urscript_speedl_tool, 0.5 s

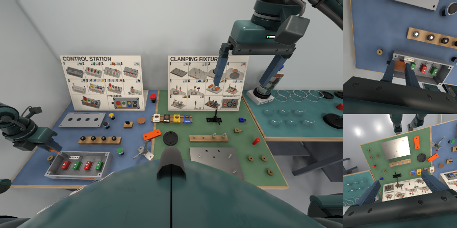R 176 189 271, 0 100 0, -100 0 0, 110. L -461 463 213, -1 100 1, 100 1 -3, 27. Base. Head 0 50. Camera 1430, 0 77 64, 100 0 0

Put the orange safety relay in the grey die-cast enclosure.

speedl(in_tool([0.000, 0.000, 0.000, 0.00, 0.00, 0.00]), a=5) # right
rq_move(0) # right
speedl(in_tool([-0.007, 0.197, 0.010, 0.00, 0.00, 0.00]), a=5) # left
rq_move(255) # left
set_base([0.000, 0.000, 0.000])
set_head([0.00, 0.00])
